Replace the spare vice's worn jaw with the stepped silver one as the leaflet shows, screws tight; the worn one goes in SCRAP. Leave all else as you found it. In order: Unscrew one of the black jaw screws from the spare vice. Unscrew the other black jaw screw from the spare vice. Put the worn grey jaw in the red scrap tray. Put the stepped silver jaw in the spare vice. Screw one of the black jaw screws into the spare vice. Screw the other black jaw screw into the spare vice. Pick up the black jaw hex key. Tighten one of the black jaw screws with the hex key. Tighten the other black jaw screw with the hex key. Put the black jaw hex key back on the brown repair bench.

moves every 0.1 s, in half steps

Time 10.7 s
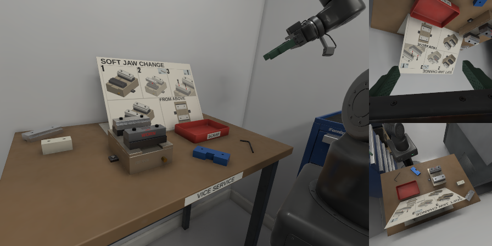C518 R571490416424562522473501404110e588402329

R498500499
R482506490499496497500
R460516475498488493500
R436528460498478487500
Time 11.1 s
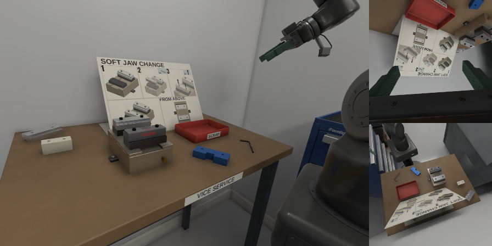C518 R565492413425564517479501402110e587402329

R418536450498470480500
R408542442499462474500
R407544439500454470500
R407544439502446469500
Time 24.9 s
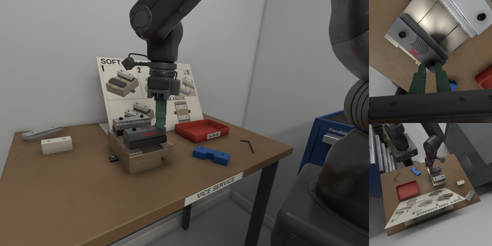C518 R487541366501600500506500600015e537413332

R465500503
R480500508
R500500513
R512498515
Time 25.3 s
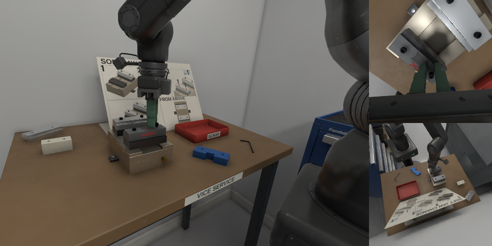C518 R482541368501600500506500600014e535415333

R526498509
R535498504
R531498496
R518498491
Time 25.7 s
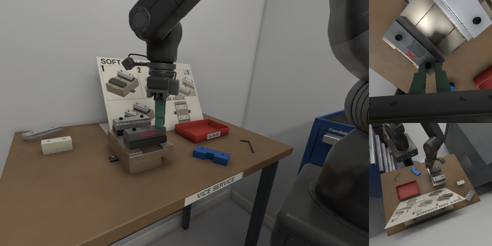C518 R488541368500600500506500600014e538413333

R505498487
R493498485
R478498490
R467500497
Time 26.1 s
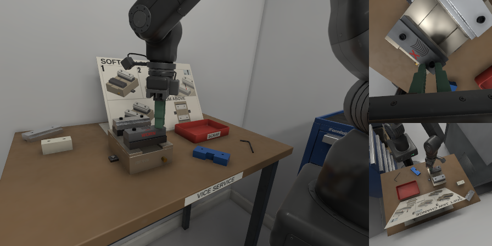C518 R486541366500600500506500600015e537413332

R472500501
R485498507
R495498507
hold
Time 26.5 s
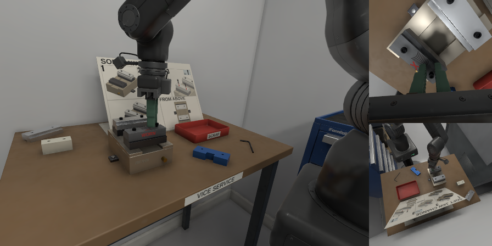C518 R482541367500600500506500600014e535415332

hold
hold
R503482499500514500506
R501468498500532500500
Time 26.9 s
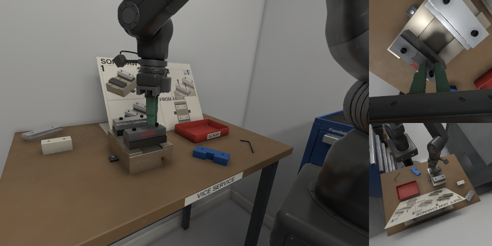C518 R482540367500600500510500600014e535414332

R496466492500556500500
R490476486500574500500
R483486481500584500500
R482494479500590500500
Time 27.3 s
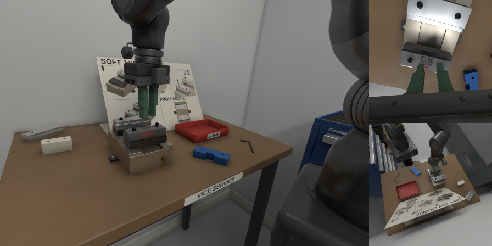C518 R479535364500600500563500578020e537413330

R482498479500592500500
R484500479500592500500
R482500479499592502500
R481502481501590503500
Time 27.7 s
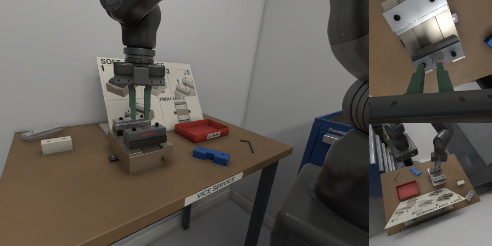C518 R475535360500600500598500520020e536414328

R484510484500586500500
R490520486500576500500
R496528492500556500500
R501528498500534500500
